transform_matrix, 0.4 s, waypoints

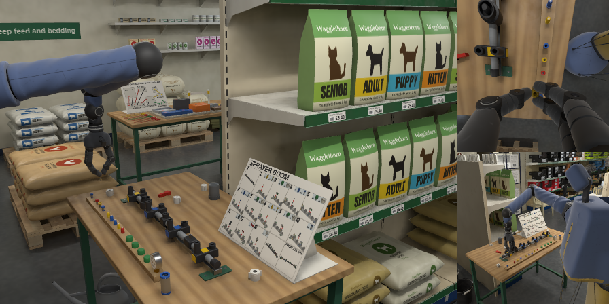R 593 -369 1009, 0 0 -100, -73 69 0, 1, tips 0 -13 176, 15 10 178, -15 10 178. Base. Camera -946 -1318 1584, 93 23 -28, 24 -97 -1
matrix: -0.687 -0.726 0.003 0.593 -0.726 0.687 0.004 -0.369 -0.005 0.001 -1.000 1.009; gripper: 0.001; thumb: 0.000 -0.013 0.176; index: 0.015 0.010 0.178; middle: -0.015 0.010 0.178
base: 0.000 0.000 0.000

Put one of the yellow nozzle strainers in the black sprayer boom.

matrix: -0.688 -0.726 0.000 0.604 -0.726 0.688 0.000 -0.434 0.000 0.001 -1.000 1.015; gripper: 0.000; thumb: 0.000 -0.011 0.175; index: 0.015 0.007 0.177; middle: -0.015 0.007 0.176
